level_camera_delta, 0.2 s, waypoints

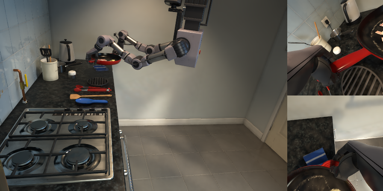R -253 536 2006, -52 67 -53, 20 70 69, 5, tips 16 36 123, 21 57 126, 5 54 126, -11 53 122, -28 49 109. L -365 522 1613, 3 100 -2, 96 -4 -27, 11, tips 15 -31 123, 22 -60 124, 5 -53 125, -11 -54 121, -31 -62 109. Base. Camera 695, 4 43 90, 100 -10 0

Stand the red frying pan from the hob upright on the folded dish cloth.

R497494503502500499495t503531485i498474488m500483490r501494497l500500500 L496493503500500501489t504466484i498519492m500506498r500504498l497503499 B547507458
